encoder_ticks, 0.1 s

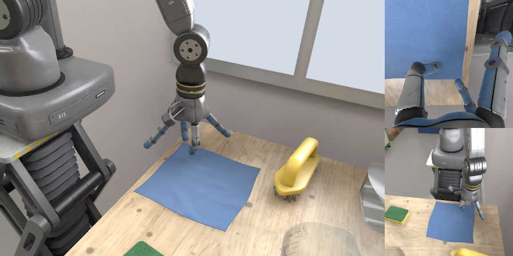R joints -20 42 114 0 25 -114, 349 122 31, -1 0 -100, -69 72 0, 39, tips 0 -26 123, 94 0 110, 0 26 123, -94 0 111. Torso joints 340. Camera 615 -415 455, -37 76 -54, 89 45 3
1819,2524,3343,2050,2327,756,39,0,-26,123,94,0,110,0,26,123,-94,0,111,340

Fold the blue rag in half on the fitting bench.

1816,2532,3344,2050,2319,758,39,0,-26,123,97,0,107,0,27,123,-97,0,108,340
